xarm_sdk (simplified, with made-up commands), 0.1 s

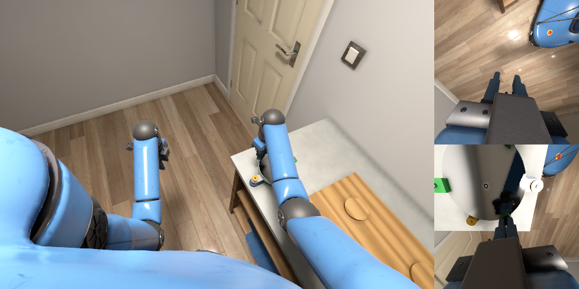R 587 -14 98, 0 0 -100, -81 59 0, 6. L 419 363 98, 4 -2 -100, -99 -10 -4, 30. Base. Camera 97 22 852, 53 17 -83, 31 -95 0
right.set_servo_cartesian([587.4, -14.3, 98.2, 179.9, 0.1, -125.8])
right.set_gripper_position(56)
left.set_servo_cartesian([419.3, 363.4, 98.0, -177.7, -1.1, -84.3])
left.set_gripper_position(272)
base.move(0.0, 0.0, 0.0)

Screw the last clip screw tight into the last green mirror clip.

right.set_servo_cartesian([587.6, -14.3, 95.8, 180.0, 0.0, -144.8])
right.set_gripper_position(182)
left.set_servo_cartesian([419.9, 363.5, 97.8, -177.8, -1.1, -84.3])
base.move(-0.1, 0.0, 0.0)
